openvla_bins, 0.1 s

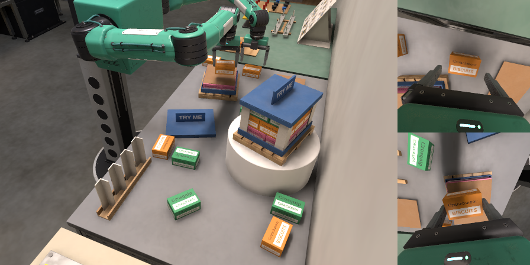R 117 -304 1298, 0 75 66, -100 -5 5, 84. L 274 -362 1474, -1 76 65, 94 23 -26, 106. Base. Camera 778, 0 -75 -66

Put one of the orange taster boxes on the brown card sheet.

131 123 134 128 131 131 177 128 128 128 128 128 128 246 128 128 128
